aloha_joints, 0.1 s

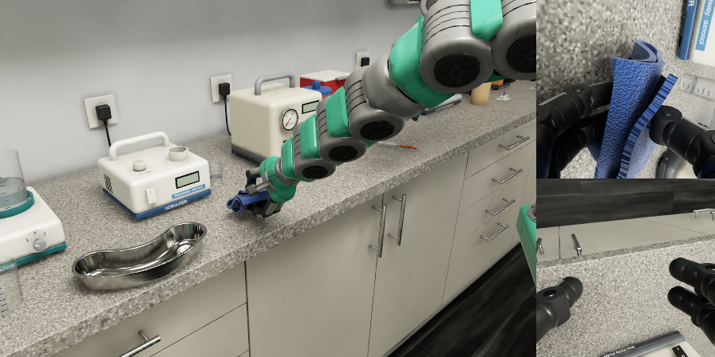R joints 10 -2 5 28 10 23 -72, 447 -199 192, 18 30 -94, 48 81 34, 62, tips 0 -40 146, 12 39 147, -12 39 147. L joints -13 8 17 27 16 1 120, 738 79 50, 63 -38 -67, 58 -35 74, 10, tips 0 15 145, 12 -13 146, -12 -13 146. Camera 426 856 473, 31 -86 -41, -94 -33 -2
[-0.219, 0.145, 0.290, 0.477, 0.288, 0.022, 2.090, 0.08, 0.000, 0.015, 0.145, 0.012, -0.013, 0.146, -0.012, -0.013, 0.146, 0.170, -0.037, 0.080, 0.483, 0.180, 0.400, -1.252, 0.49, 0.000, -0.040, 0.146, 0.012, 0.039, 0.147, -0.012, 0.039, 0.147]

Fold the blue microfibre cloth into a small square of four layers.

[-0.220, 0.144, 0.289, 0.478, 0.290, 0.022, 2.092, 0.00, 0.000, 0.005, 0.141, 0.012, -0.007, 0.144, -0.012, -0.006, 0.143, 0.170, -0.037, 0.080, 0.483, 0.180, 0.400, -1.252, 0.49, 0.000, -0.040, 0.146, 0.012, 0.040, 0.146, -0.012, 0.040, 0.147]
